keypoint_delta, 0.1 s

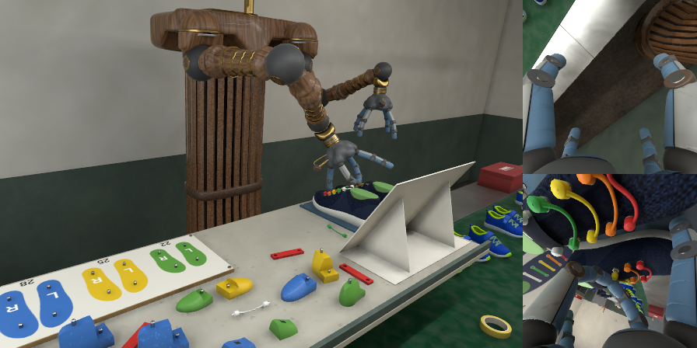R 392 452 1353, 61 78 -16, 38 -11 92, 0, tips 0 -8 163, 131 0 169, 0 9 164, -131 0 169. L 560 337 1800, 0 100 0, -79 0 -62, 195, tips 0 110 179, 110 0 179, 0 -110 179, -110 0 179. Base. Camera 557, 1 31 95, 100 -4 0

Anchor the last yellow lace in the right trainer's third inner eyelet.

R499502501498500495501499503t500504497i500500500m500496497r501500500 L500500500 B500500500
